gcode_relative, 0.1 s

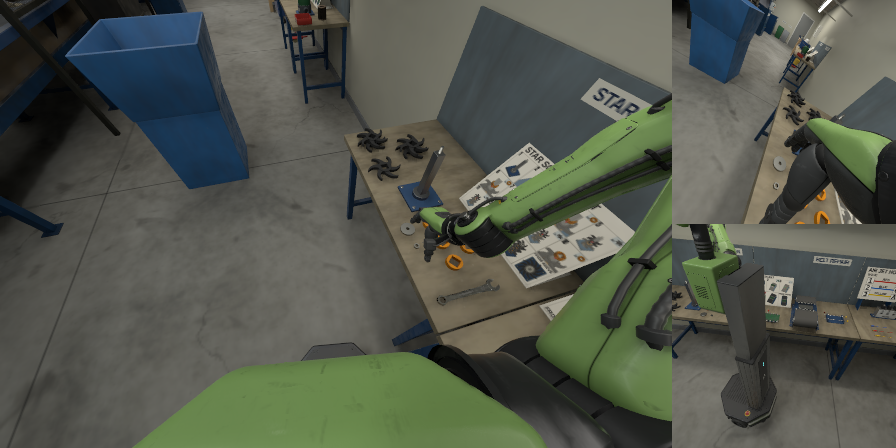R 410 -259 249, 0 0 -100, 100 0 0, 96, tips 15 -12 123, 21 106 124, 4 106 125, -13 107 122. Base. Head -4 56. Camera 125 -6 774, 55 -4 -83, -8 -100 0

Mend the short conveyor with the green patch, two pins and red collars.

M100 (base) 1.6 0.0 0.0
